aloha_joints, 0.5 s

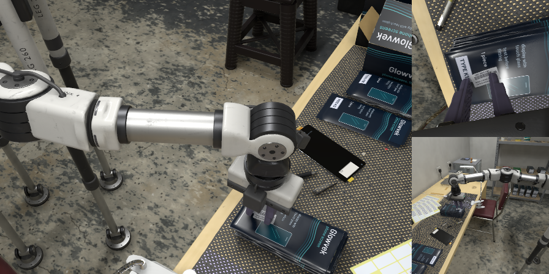R joints -37 95 -103 38 -75 89 -63, 622 572 818, -5 -4 -100, 68 73 -7, 25. Torso joints 555. Camera 1020 449 1492, -66 7 -75, 19 98 -8
[-0.651, 1.656, -1.796, 0.667, -1.302, 1.557, -1.097, 0.23, 0.555]

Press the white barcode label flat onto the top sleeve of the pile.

[-0.656, 1.640, -1.799, 0.655, -1.306, 1.549, -1.104, 0.23, 0.554]
